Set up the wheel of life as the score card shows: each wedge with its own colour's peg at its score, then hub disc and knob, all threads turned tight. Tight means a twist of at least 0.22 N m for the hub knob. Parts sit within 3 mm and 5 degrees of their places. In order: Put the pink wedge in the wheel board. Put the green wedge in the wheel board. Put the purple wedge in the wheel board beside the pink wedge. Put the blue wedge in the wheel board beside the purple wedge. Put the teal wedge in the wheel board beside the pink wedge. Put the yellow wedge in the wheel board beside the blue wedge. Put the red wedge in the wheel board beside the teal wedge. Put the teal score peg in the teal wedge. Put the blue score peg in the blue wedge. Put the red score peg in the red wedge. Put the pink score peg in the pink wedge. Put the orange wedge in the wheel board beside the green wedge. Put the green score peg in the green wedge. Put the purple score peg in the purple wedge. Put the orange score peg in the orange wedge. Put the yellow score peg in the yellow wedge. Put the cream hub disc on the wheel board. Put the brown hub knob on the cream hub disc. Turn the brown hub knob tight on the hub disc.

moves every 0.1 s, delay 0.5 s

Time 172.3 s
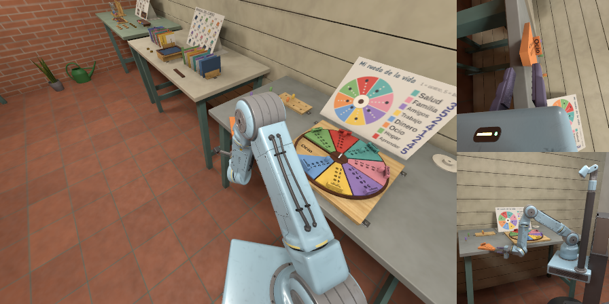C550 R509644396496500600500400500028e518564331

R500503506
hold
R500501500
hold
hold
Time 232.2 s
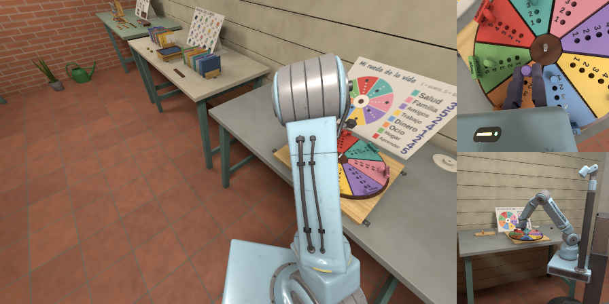C550 R607627362573567512516500401014e532536309

R506510491
R502503498
hold
hold
R499504500
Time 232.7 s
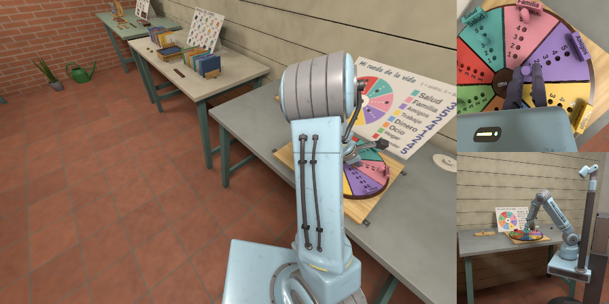C550 R621629341574567498497500400014e535536310

R499507500
R499507500
R500506500
R500506500500500501500
R500507500
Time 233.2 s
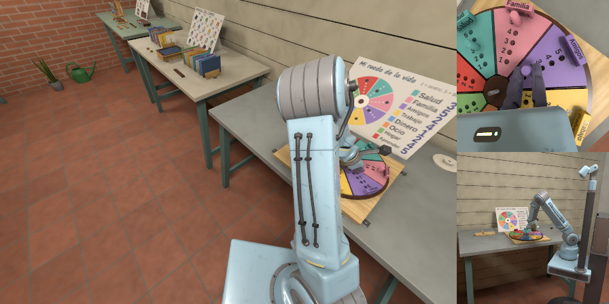C550 R623631339574567496495500400014e535538313

R500507500
R500507500
R500506500
R500504500
hold
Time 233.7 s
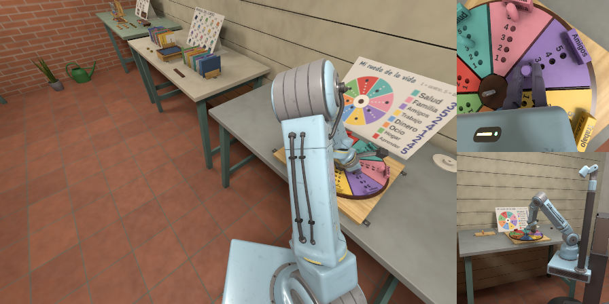C550 R622635339574567496495500400014e534541316

hold
hold
R500500500500500500512
hold
hold
